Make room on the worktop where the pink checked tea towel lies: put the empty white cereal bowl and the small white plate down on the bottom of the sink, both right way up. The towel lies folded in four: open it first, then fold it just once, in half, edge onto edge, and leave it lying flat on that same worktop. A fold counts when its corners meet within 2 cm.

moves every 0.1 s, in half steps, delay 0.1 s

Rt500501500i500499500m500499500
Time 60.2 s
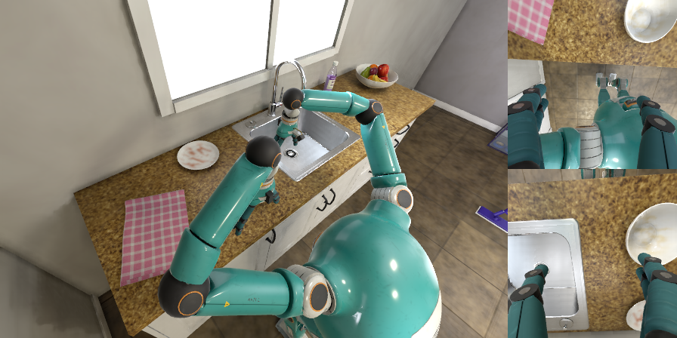C547 R540658426501600500422501437126t500425646i512574647m488574647e613614432 L509637338500600501577500564126t500575645i512426647m488426647e474615283

R498502496502494501500t500509500i500491500m500491500
R497504488503486500500t500512500i500488500m500488500
R495508481506478499500t500511500i500489500m500489500
R492510474508470499500t500508499i500490499m500490499
R492510471509466502500t500507500i500489500m500489500
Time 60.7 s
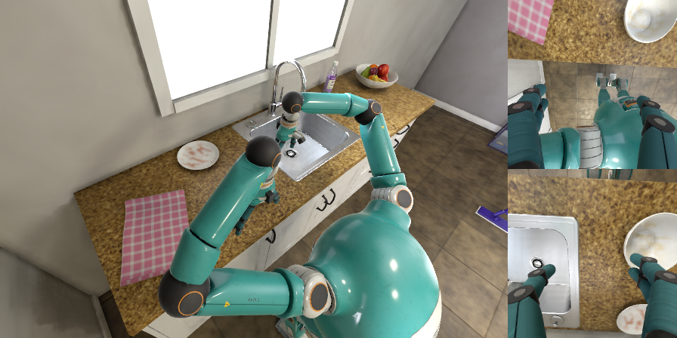C547 R539659423500600504431503428107t500437646i512561647m488561647e612614432 L509637338500600501577500564126t500575645i512426647m488426647e474615283

R492510471509466502500t500506500i500489500m500489500
R491510473508466499500t500506500i500488500m500488500e488496493
R490512470508464499500t500507500i500489500m500489500e489494491
R492512471508466499500t500508500i500489500m500489500
R492510471507466500500t500508500i500488500m500488500
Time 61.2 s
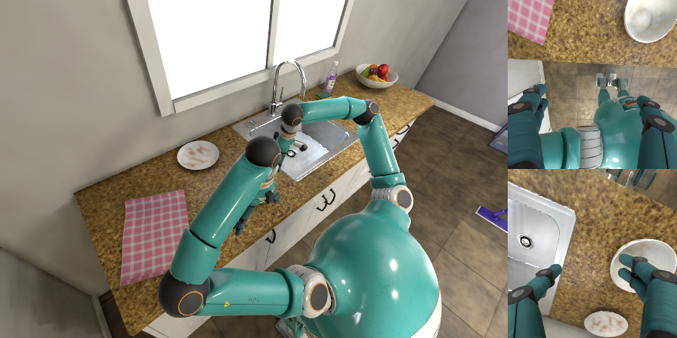C547 R537662415498599512459510409081t500447646i512545647m488545647e609613430 L509637338500600500577500564126t500575645i512426647m488426647e474615283

R491510473507466500500t500508500i500490500m500490500
R491510473509466502500t500509500i500495500m500495500
R492512471510466500500t500509500i500496500m500496500
R492512471508466499500t500509500e489496494
R492510471507466500500t500503499i500495499m500495499e490496493
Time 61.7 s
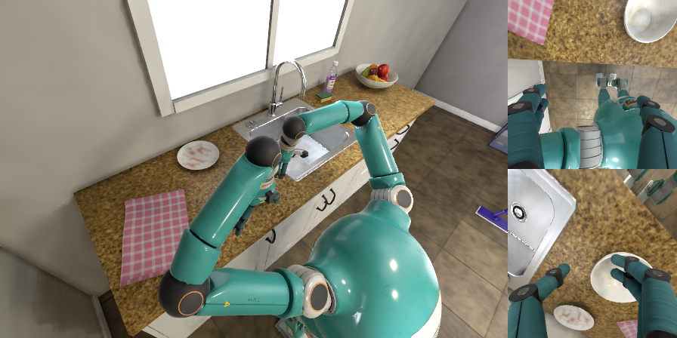C547 R534666406492598519494518402056t500461646i512534647m488534647e605613429 L509637338500600500577500564126t500575645i512426647m488426647e474615283

R493510472507466500500t500512498i500488498m500488498e491500496
R493512472508466499500t500503499i500498499m500498499e488502496
R491510473510466500500t500513498i500494499m500494499e488500496
R492512471507466500500t500498501i500506501m500506501e488502496
R492512471507466500500
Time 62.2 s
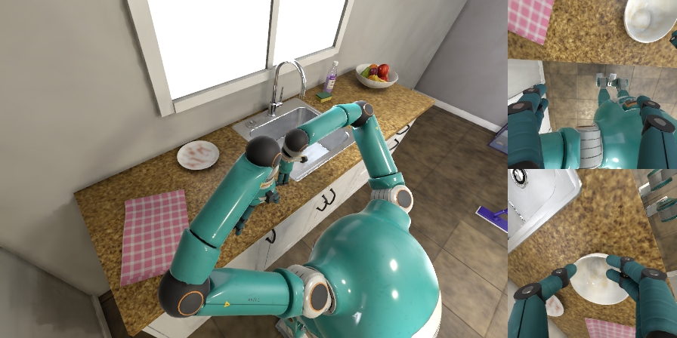C547 R532668399486596523523526406039t500471644i512527646m488527646e602613428 L509637338500600501577500564126t500575645i512426647m488426647e474615283

R492512474508466499500i500506501m500506501
R492510474510466500500
R492510471507466500500
R492512471507466500500
R492512474507466500500e489500494
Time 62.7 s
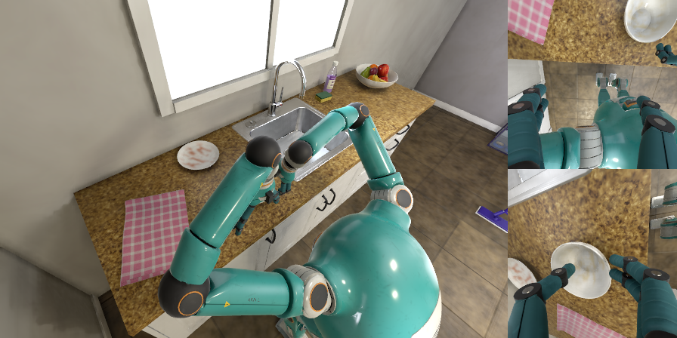C547 R529672391477594524554533423049t500466646i512533647m488533647e598615426 L509637338500600500577500564126t500575645i512426647m488426647e474615283

R492510474509464502500
R494508475507468500500
R494508478506476499500
R497506488504486501500
R498502496502494501500
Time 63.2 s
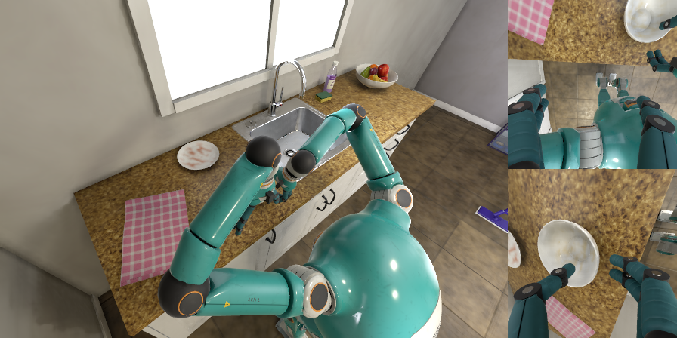C547 R527674385471593524571537440050t500466646i512533647m488533647e596615425 L509637338500600500577500564126t500575645i512426647m488426647e474615283

R500500500500498500500
hold
Rt500501500i500499500m500499500
R499508502t500505500i500495500m500495500
R496520502
R493532502t500505500i500495500m500495500
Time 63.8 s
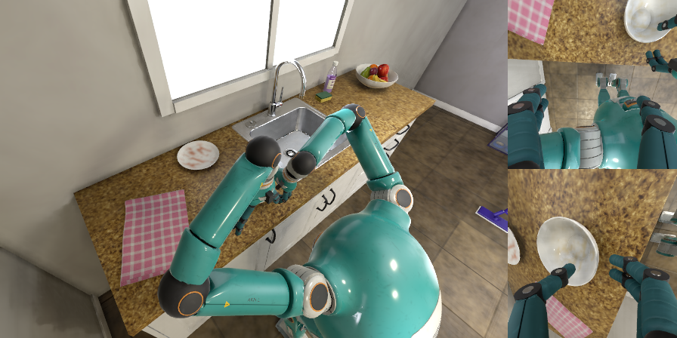C547 R527675385471593524572538442048t500467646i512532647m488532647e595615425 L509637338500600500577500564126t500575645i512426647m488426647e474615283

R492538504t500504499
R492538504t500513497i500490498m500490498
R494536505t500506499i500496499m500496499e490514503
R495530504t500512497i500490498m500490498e494508501
R495522504t500494502i500504501m500504501
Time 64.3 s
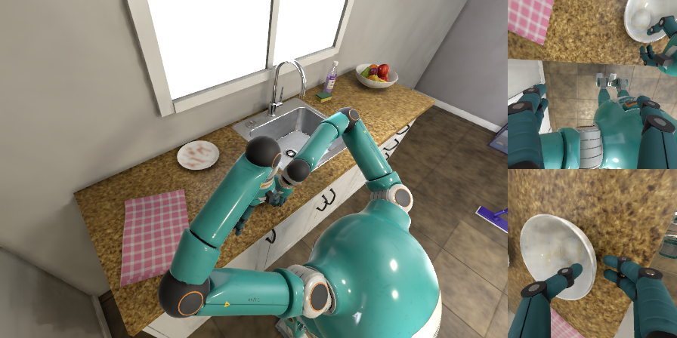C547 R525684386471593524572538442027t500479644i512522646m488522646e592620427 L509637338500600500577500564126t500575645i512426647m488426647e474615283

R498514503i500504501m500504501
hold
hold
hold
R500500500t500501500
Rt500506499i500496500m500496500
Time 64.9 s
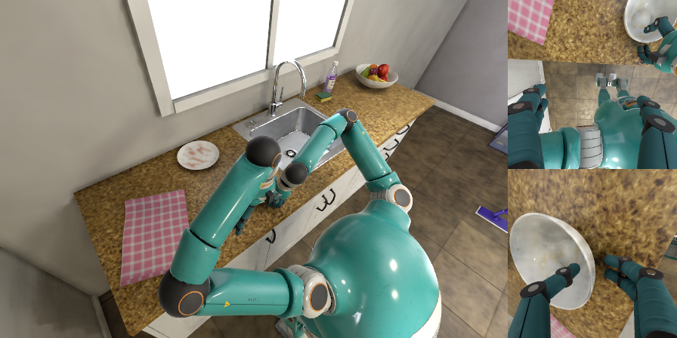C547 R525688386471593524572538442035t500473646i512525646m488525646e592621427 L509637338500600501577500564126t500575645i512426647m488426647e474615284

Rt500506499
Rt500505500i500496500m500496500
Rt500504500i500496500m500496500
Rt500504500i500496500m500496500
Rt500505500i500496500m500496500
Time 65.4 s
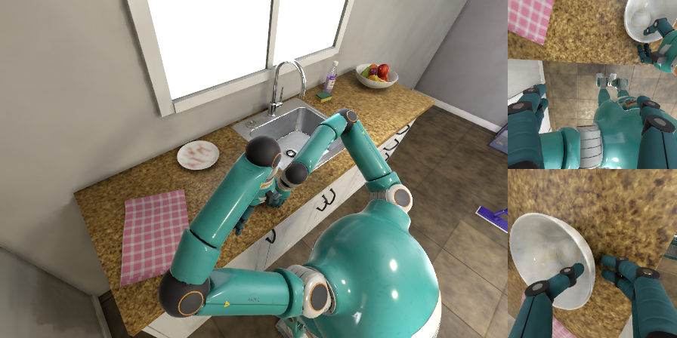C547 R525688386471593524572538442024t500480645i512521646m488521646e592621427 L509637338500600500577500564126t500575645i512426647m488426647e474616284

Rt500504500i500496500m500496500
Rt500504500i500496500m500496500
Rt500504500i500496500m500496500
Rt500504500i500496500m500496500
Rt500504500i500496500m500496500
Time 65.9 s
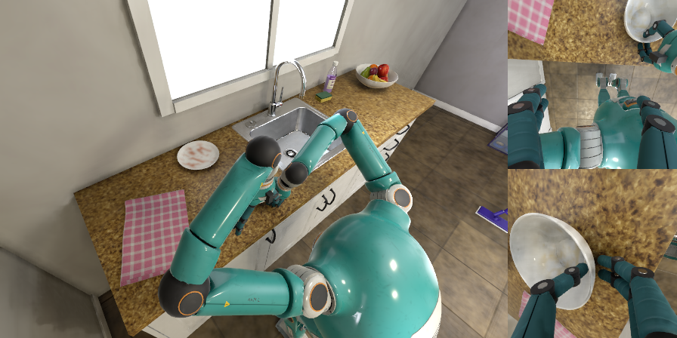C547 R525688386471593524572538442012t500486645i512515646m488515646e592621427 L509637338500600500577500564126t500575645i512426647m488426647e474616284

Rt500504500i500496500m500496500
Rt500504500i500496500m500496500
Rt500504500i500496500m500496500
Rt500504500i500495500m500495500
Rt500501500i500499500m500499500
Rt500511494i500491496m500491496
Rt500521487i500484491m500484491
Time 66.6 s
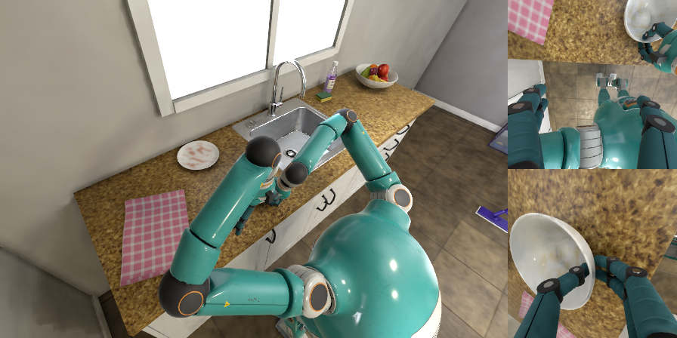C547 R525688386471593524572538442002t500491646i512510647m488510647e592621427 L509637338500600500577500564126t500575645i512426647m488426647e474616284

Rt500527482i500479488m500479488
Rt500525484
Ri500480490m500480490
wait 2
R501488498
R501474498
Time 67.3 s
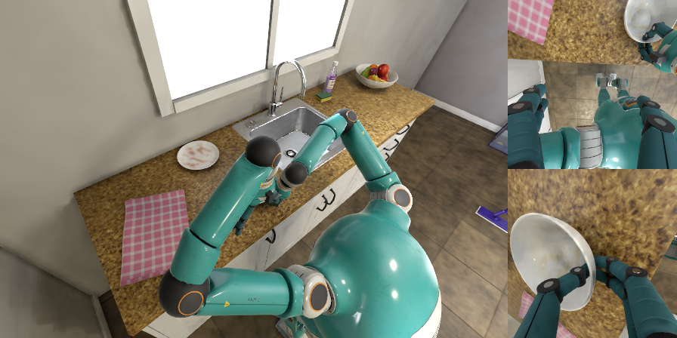C547 R525688386471593524572538442000t500494644i512508645m488508645e592621427 L509637338500600500577500564126t500575645i512426647m488426647e474616284

R500462500
R500456500
R500450500
R500450500
R500460500m500482491
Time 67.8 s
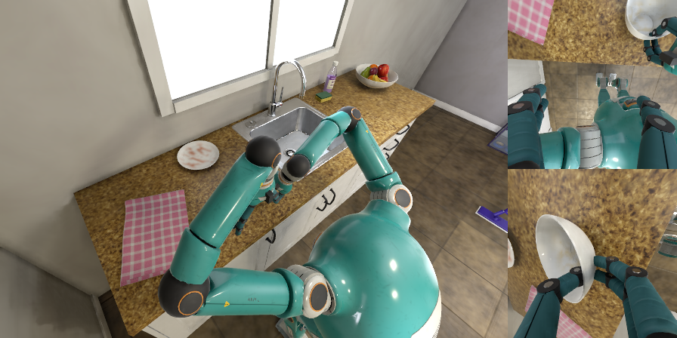C547 R525678386471593523572537442000t500493645i512508645m488507645e594618426 L509637338500600500577500564126t500575645i512426647m488426647e474616284

R500470500e506484492
R500482500e505486494
hold
hold
hold
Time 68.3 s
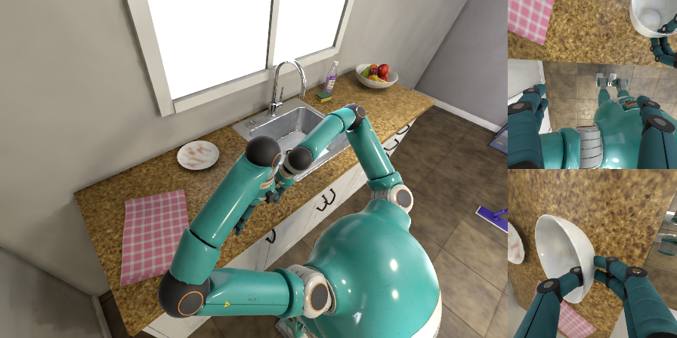C547 R525671386471593523572537442000t500493645i512508645m488507645e595615425 L509637338500600500577500564126t500575645i512426647m488426647e474615283

R509498524502500501500
R517498553
R525498579
R528498592e568520542
R530498596e572518538
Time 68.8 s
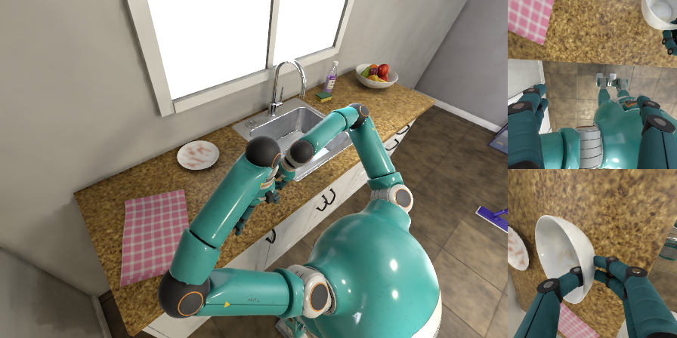C547 R528672397471593523572537442000t500493645i512508645m488507645e602617431 L509637338500600501577500564126t500575645i512426647m488426647e474615283

R531498597e571520532
R530498596e568522527
R530498599e563524523
R530496596e561522519
R531496597e557520514
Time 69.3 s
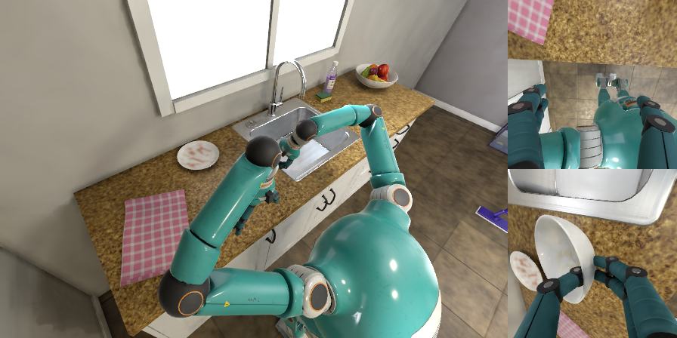C547 R536672424471593523572537442000t500493645i512508645m488507645e621624440 L509637338500600501577499564126t500575645i512426647m488426647e474615283

R531498597e551522512
R529498597e546522510
R529496597e539514505
R530498596t500526483i500481491m500483492
R530498596503500502500
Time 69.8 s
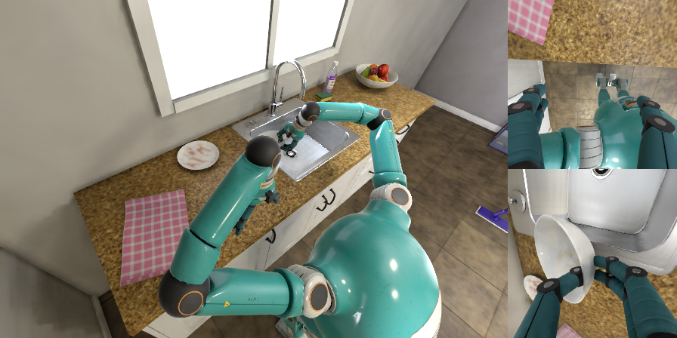C547 R544672451471593523572537442000t500493645i512508645m488507645e635629443 L509637338500600501577500564126t500575645i512426647m488426647e474615283

R530500596
R531508594
R528524589
R522550573e511520506
R515574552e512526507
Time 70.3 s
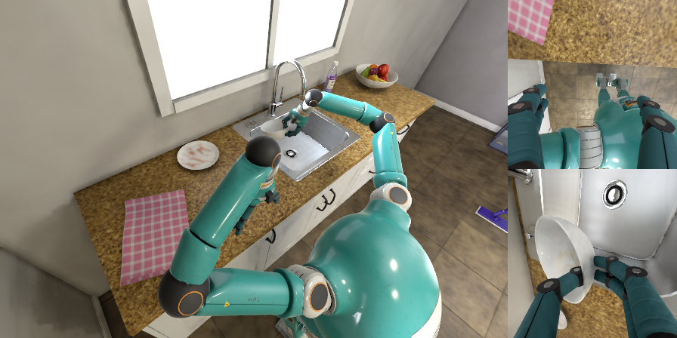C547 R552675478471593523572537442000t500493645i512508645m488507645e640635444 L509637338500600501577500564126t500575645i512426647m488426647e474615283

R509590527e508530509
R503598510e510530507
R500600500e507532508
R500598500e504534508
R501600498e498536509
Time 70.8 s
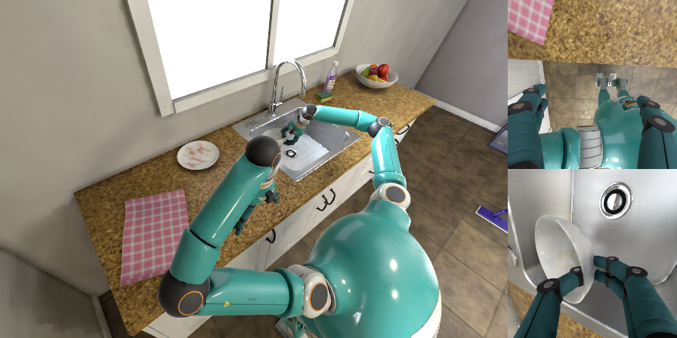C547 R555700485471593523572537442000t500493645i512508645m488507645e642643447 L509637338500600501577500564126t500575645i512426647m488426647e474615283

R500596497e491532508
R500580497
R500556500
R502540501
R501532498
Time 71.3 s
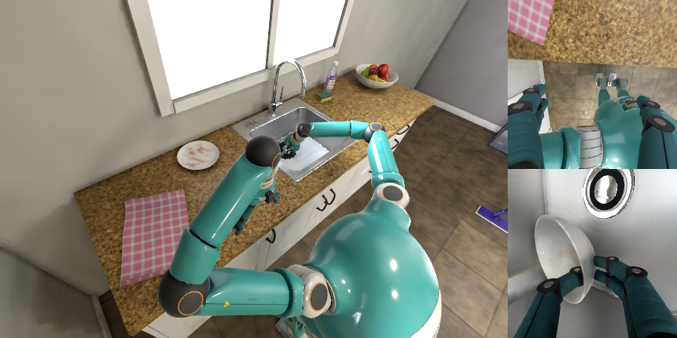C547 R555723485471593524572537442000t500493644i512508645m488507645e641651448 L509637338500600500577500564126t500575645i512426647m488426647e474615283

R501524498
R500518500
R500512500
hold
hold
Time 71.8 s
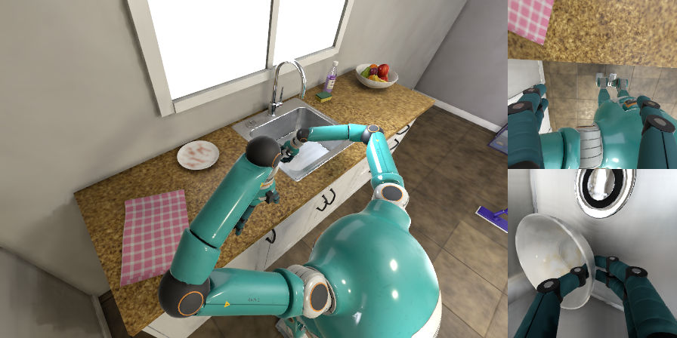C547 R555730485470592524572538442000t500494644i512508646m488508645e640654449 L509637338500600500577500564126t500575645i512426647m488426647e474615283

hold
R499500502498500499500t500513493i500490496m500490496
Rt500501500i500499500m500499500
Rt500498500i500501500m500501500
R500500500t500497500i500502500m500502500
Rt500496499i500503499m500503499
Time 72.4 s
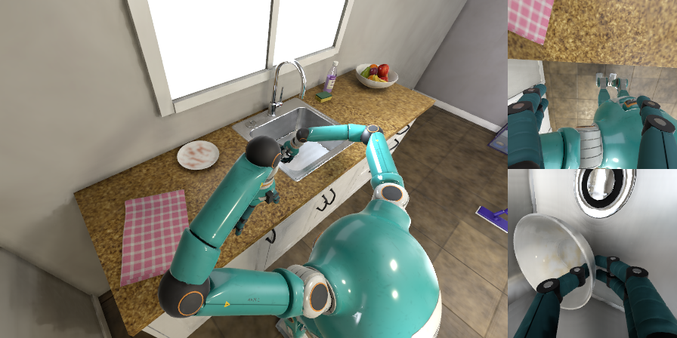C547 R555730485471593524572538442000t500493644i512510646m488510646e640654449 L509637338500600500577500564126t500575645i512426647m488426647e474615283

Rt500491500i500508499m500508499
Rt500482501i500519500m500519500
Rt500483502i500521500m500521500
hold
Ri500504500m500504500
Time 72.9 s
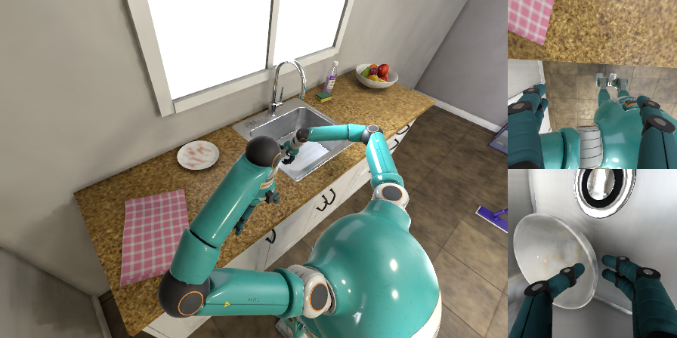C547 R555730485471593523572538442036t500475645i512528646m488528646e640654449 L509637338500600500577500564126t500575645i512426647m488426647e474615283

Rt500497500i500498500m500498500
Ri500496501
Rt500499500
hold
Ri500499500m500499501
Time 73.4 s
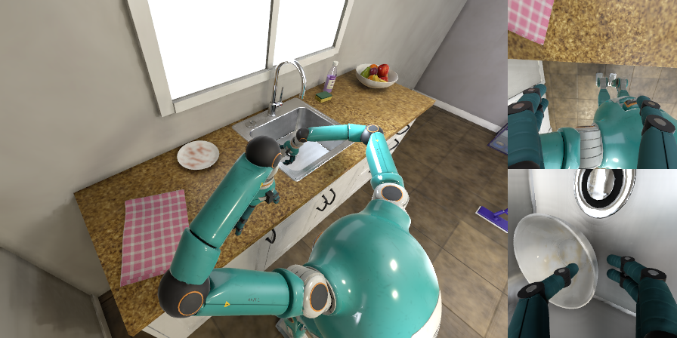C547 R555730485471593523572538442040t500471645i512528647m488529646e640654449 L509637338500600500577500564126t500575645i512426647m488426647e474615283

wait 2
R504482495
R506460492
R509438489
R508426486
R504412488e512462491
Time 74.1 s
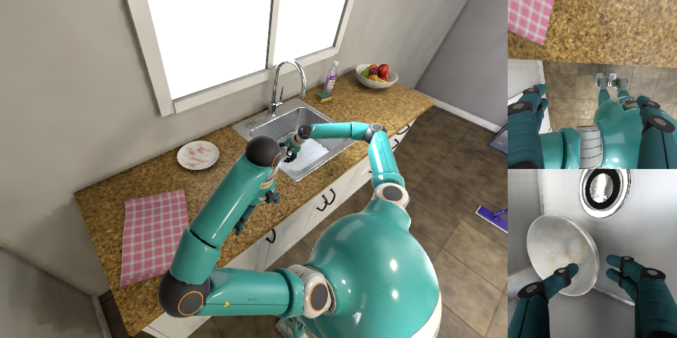C547 R556720483471593524572538442040t500471645i512528647m488528647e644649448 L509637338500600500577500564126t500575645i512426647m488426647e474615283

R500402490e504458491
R499396492e504464491
R496398492e499468492
R489402489502500501500e493468492
R476406482503500502500e482468494
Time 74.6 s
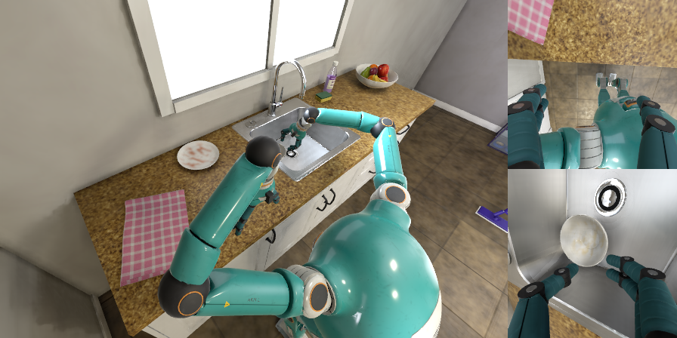C547 R556692480470592524572538442040t500471645i512528647m488528647e644639445 L509637338500600500577500564126t500575645i512426647m488426647e474615283

R453424469504498505500e470474497
R432450458506496509500e457482500
R418472452509496512500e452488501
R414492452509496512500e449494501
R412500450509496512500e443500502
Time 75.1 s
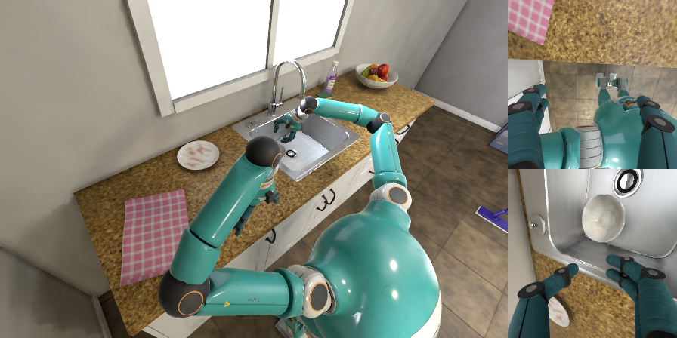C547 R541677472464589527571545446040t500471645i512528647m488528647e636635445 L509637338500600500577500564126t500575645i512426647m488426647e474615283

R410502449509494514500e440498499
R412504450509494514500e438496495
R410504449507496513500
R412504450507496513500
R411502452510494513500
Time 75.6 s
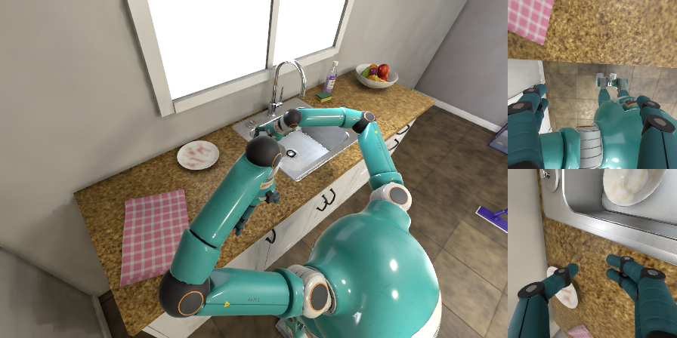C547 R514678456451581533566559453040t500471645i512528647m488528647e615635443 L509637338500600500577500564126t500575645i512426647m488426647e474615283

R411502452510494513500
R410502449509496514500e430506479
R412504450509496514500e429502474
R411506452509496512500
R418514460507496510500
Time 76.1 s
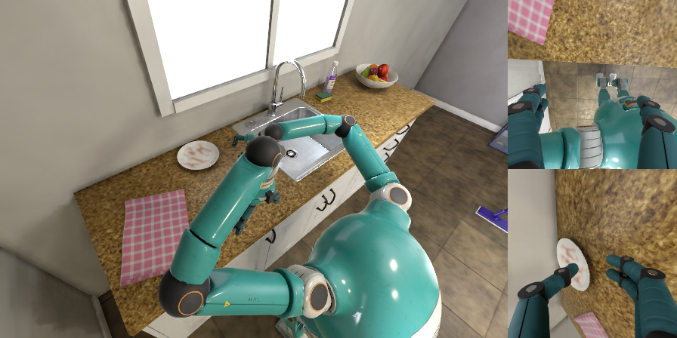C547 R491678444441572537561570461040t500471645i512528647m488528647e599636438 L509637338500600500577500564126t500575645i512426647m488426647e474615283

R427524467506496509500
R445528480
R462528491
R481518498
hold
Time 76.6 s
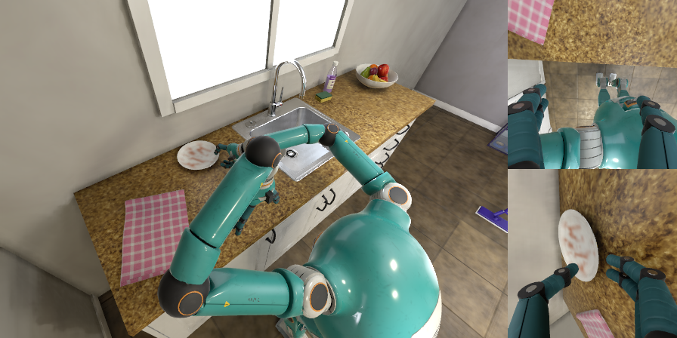C547 R473684436436567538557574466040t500471645i512528647m488528647e583642431 L509637338500600500577500564126t500575645i512426647m488426647e474615283

hold
hold
R496508502
R491518506
R484526508
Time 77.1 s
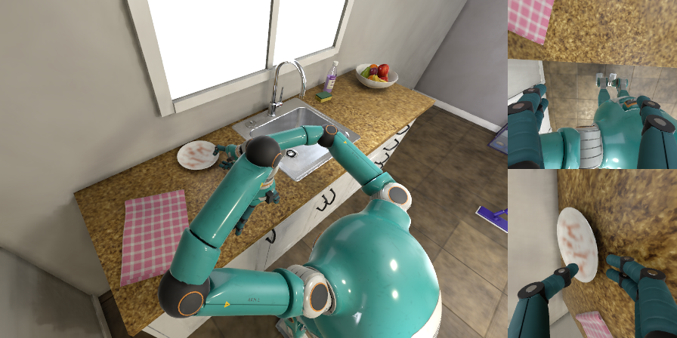C547 R472686437436567538557574466040t500471645i512528647m488528647e582643431 L509637338500600501577500564126t500575645i512426647m488426647e474615283

R481530511
R484530508
R490522507
R495514504
hold
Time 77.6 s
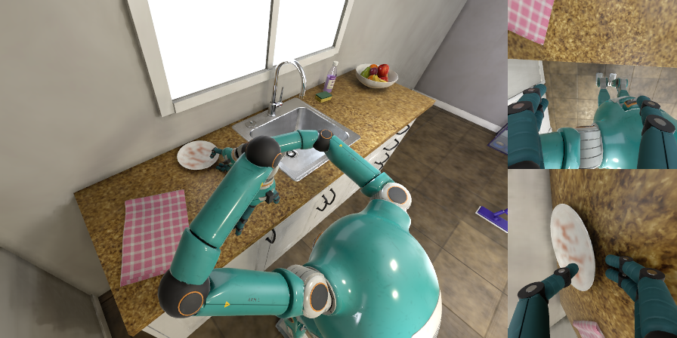C547 R468691439436567538557574466038t500471645i512526646m488526647e579647429 L510637338500600501577500564126t500575645i512426647m488426647e474615283

Ri500503501m500502500
Rm500503500
Ri500504501
R491510506m500504500
R487510507i500505500
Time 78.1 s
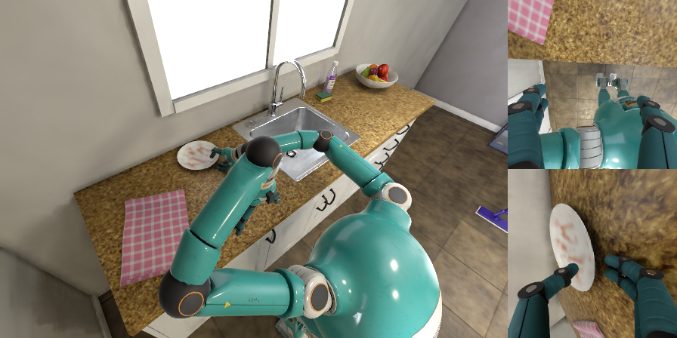C547 R468691439436567538558574466038t500471645i512526647m488526646e579647429 L510637338500600501577500564126t500575645i512426647m488426647e474615283

R483508512m500504500
R482504514
R481504511i500504501m500503501
R486504509
R492504507
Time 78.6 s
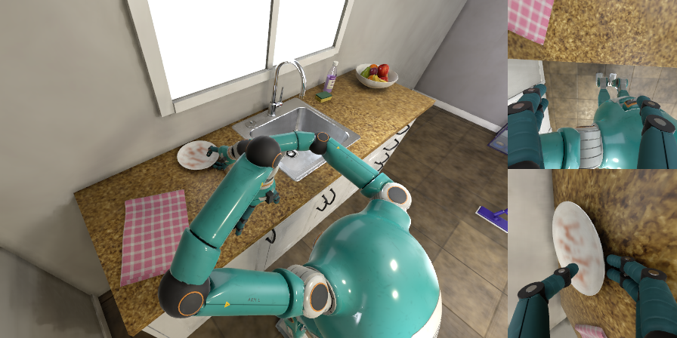C547 R464691441436567538558574465041t500471645i512529647m488529646e576648427 L509637338500600500577500564126t500575645i512426647m488426647e474615283

hold
Ri500501500
hold
Rt500504500i500496500m500496500
R498504503t500505500i500495500m500495500
R496502502t500505500i500495500m500494500
R497502500t500505500i500495500m500494500
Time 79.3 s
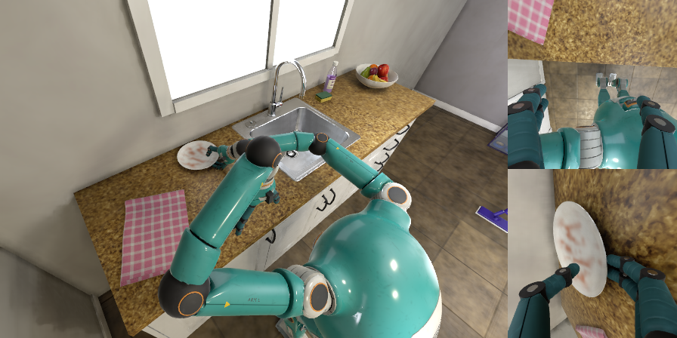C547 R463691442436567538558574466036t500474645i512527647m488527647e575649426 L509637338500600501577500564126t500575645i512426647m488426647e474615283

R497500500t500505500i500499500m500494500
R498500503t500505500m500499500
R498500503t500505500
R499502502t500505500i500501500m500501499
R497502500t500505500
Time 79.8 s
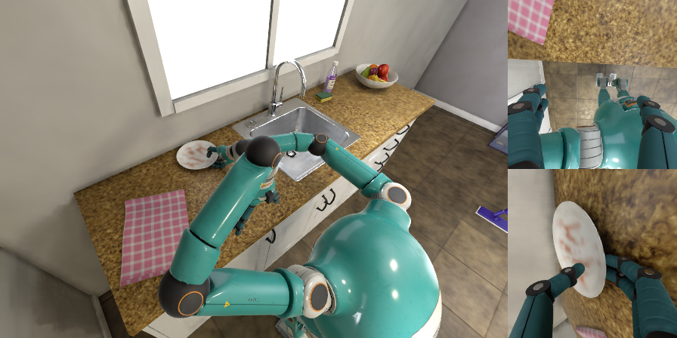C547 R463691442436567538557574466026t500482645i512525647m488524647e574649426 L509637338500600500577500564126t500575645i512426647m488426647e474615283

R496504502t500505500
Rt500505500
Rt500505500
R496506502t500505500
Rt500505500
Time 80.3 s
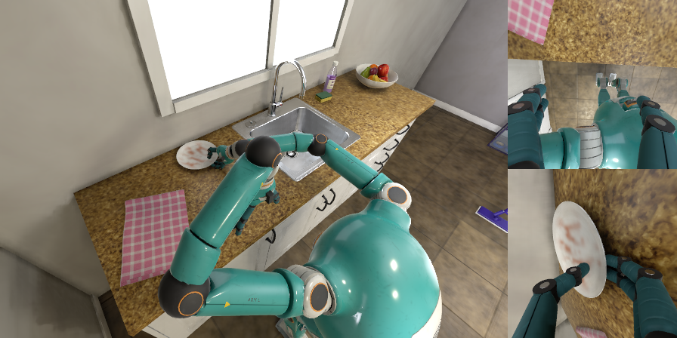C547 R462692442436567538558574466019t500488645i512525647m488525647e574649425 L509637338500600501577500564126t500575645i512426647m488426647e474615283

Rt500505500
Rt500502498i500497499m500497499
Rt500510494i500490497m500490497
Rt500518488i500482494m500483494
Rt500522485i500479492m500479492
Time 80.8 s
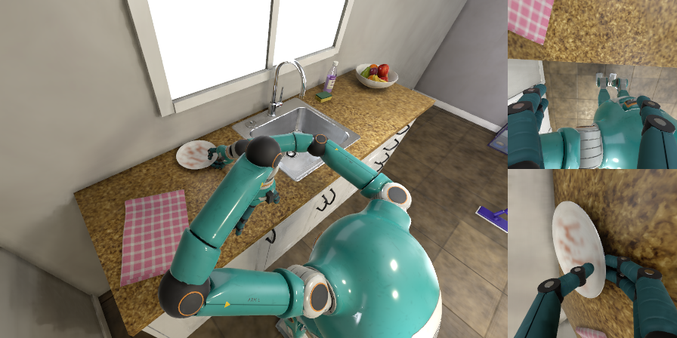C547 R462692442436567538558574465005t500498642i512520645m488520645e574650425 L509637338500600500577500564126t500575645i512426647m488426647e474615283

Rt500515490i500484494m500485494
Rt500515491i500484494m500484495
Rm500485495
Ri500484494
R500496500t500516490i500483494m500484494
Ri500482493m500483493
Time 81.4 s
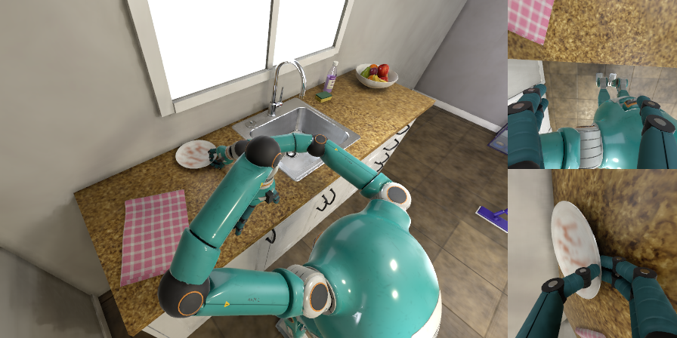C547 R462692442436567538557574466000t500503640i512516645m488515645e574650425 L509637338500600500577500564126t500575645i512426647m488426647e474615283

hold
Rt500517489
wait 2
R501492498
R504484498
R508476496
R509472494e508476503
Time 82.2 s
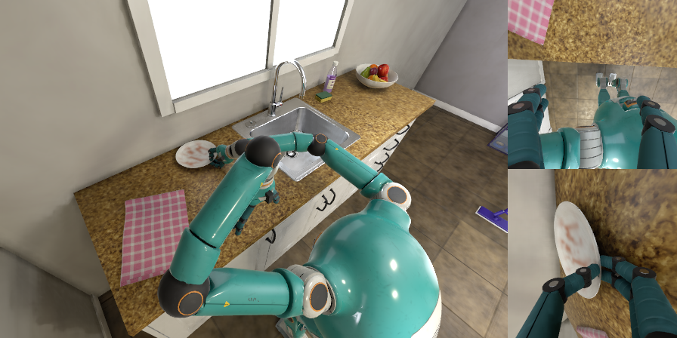C547 R462690442436567538557574466000t500503641i512516645m488515645e574649425 L509637338500600500577500564126t500575645i512426647m488426647e474615283

R510468493
R510464493
R516458489
R519446489
R521442489
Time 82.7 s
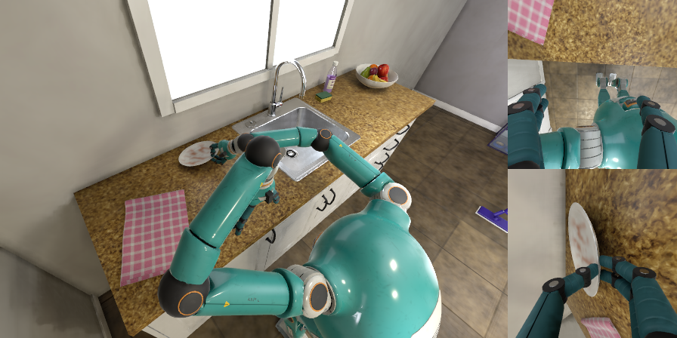C547 R465681440436567538558574466000t500502641i512516645m488515645e577643426 L509637338500600500577500564126t500575645i512426647m488426647e474615283

R523444487t500519486
R521446486
R520444487
R517452491
R513462490
